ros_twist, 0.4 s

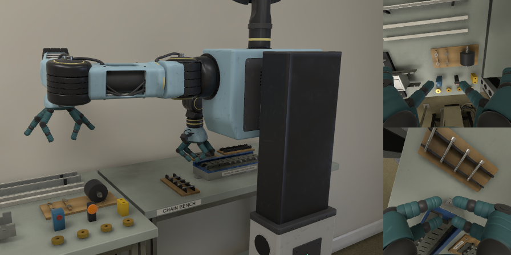R 334 28 73, 1 -4 -100, 86 51 -1, 14, tips 19 -15 109, 19 15 109, -19 15 109, -19 -15 109. L 372 474 221, 0 0 -100, -11 -99 0, 112, tips 19 92 115, 19 -92 115, -19 -32 131, -19 31 132. Base. Camera -739 708 483, 83 -51 -22, -52 -85 1

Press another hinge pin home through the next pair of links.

right_twist: {linear: {x: 0.028, y: 0.107, z: -0.013}, angular: {x: -0.03, y: -0.02, z: -0.69}}
right_gripper: {position: 0.014}
right_thumb: {thumb_x: 0.000, thumb_y: 0.000, thumb_z: 0.000}
right_index: {index_x: 0.000, index_y: 0.000, index_z: 0.000}
right_middle: {middle_x: 0.000, middle_y: 0.000, middle_z: 0.000}
right_ring: {ring_x: 0.000, ring_y: 0.000, ring_z: 0.000}
left_twist: {linear: {x: 0.000, y: 0.000, z: 0.000}, angular: {x: 0.00, y: 0.00, z: 0.00}}
left_gripper: {position: 0.112}
left_thumb: {thumb_x: 0.000, thumb_y: 0.000, thumb_z: 0.000}
left_index: {index_x: 0.000, index_y: 0.000, index_z: 0.000}
left_middle: {middle_x: 0.000, middle_y: 0.000, middle_z: 0.000}
left_ring: {ring_x: 0.000, ring_y: 0.000, ring_z: 0.000}
cmd_vel: {linear: {x: 0.000, y: 0.000}, angular: {z: 0.000}}
